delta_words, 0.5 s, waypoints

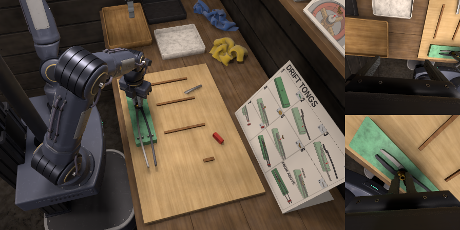R -129 856 675, 0 100 0, 90 0 -43, 13. L -166 639 990, 0 100 0, 25 0 -97, 110. Base. Camera 927, 1 81 58, 100 -1 0

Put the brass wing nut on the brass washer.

R near 1 cw 68 close 13 L right 0 tipaway 0 B500500500
